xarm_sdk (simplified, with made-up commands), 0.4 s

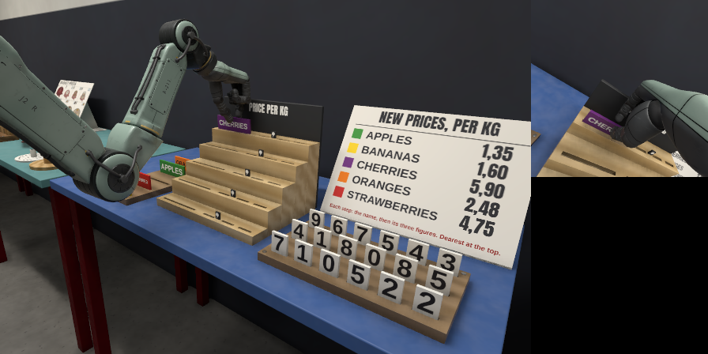R 688 217 230, 25 6 -97, 95 17 26, 4, tips 19 40 149, 21 74 150, 8 53 81, -14 50 72. Base. Camera 189 -633 369, 56 77 -31, 81 -58 2
arm.set_servo_cartesian([688.4, 216.8, 230.2, 165.1, -0.7, 100.3])
arm.set_gripper_position(32)
arm.move_thumb(19.3, 40.0, 148.5)
arm.move_index(21.0, 74.1, 150.1)
arm.move_middle(8.2, 52.9, 81.5)
arm.move_ring(-14.1, 49.7, 71.9)
base.move(0.0, 0.0, 0.0)

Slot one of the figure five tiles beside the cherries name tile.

arm.set_servo_cartesian([695.9, 145.0, 243.7, 165.2, -0.7, 100.3])
arm.set_gripper_position(53)
arm.move_thumb(19.3, 38.8, 148.5)
arm.move_index(20.9, 74.2, 150.5)
arm.move_middle(8.2, 53.6, 87.0)
arm.move_ring(-13.3, 48.6, 79.3)
base.move(-0.2, 0.0, 0.0)
